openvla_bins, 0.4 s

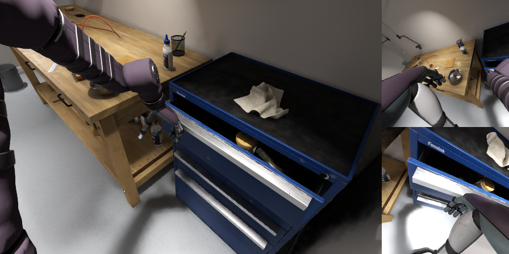R -121 33 695, -36 79 50, 82 1 57, 100, tips 15 -15 140, 21 99 141, 4 101 140, -12 100 136, -27 103 121. L -348 -221 359, -2 73 68, 3 68 -73, 114, tips 15 24 137, 21 -109 141, 4 -109 141, -13 -110 136, -28 -111 118. Camera 1397, 2 -73 -68

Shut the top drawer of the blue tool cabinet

151 112 146 128 128 128 225 128 128 128 128 128 128 128 128 128 128 128 128 128 128 128 128 128 128 128 128 128 255 128 128 128 128 128 128 128 128 128 128 128 128 128 128 128
